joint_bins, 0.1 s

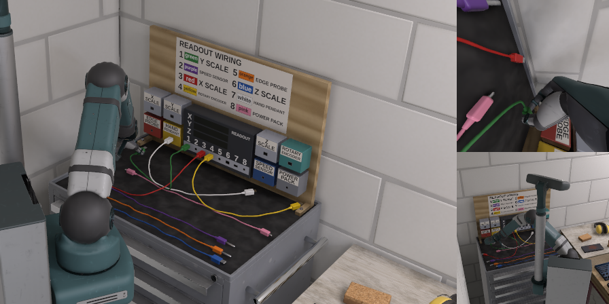R joints -64 49 90 -10 -57, 391 622 38, 64 15 -75, -27 96 -4, 1, tips 16 31 125, 17 53 121, 5 40 64. Torso joints 732. Base. Camera -255 -1235 1118, 41 78 -48, 90 -43 6

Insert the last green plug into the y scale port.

129 124 127 135 127 0 128 128 128 128 128 128 128 128 128 128 128 128 128
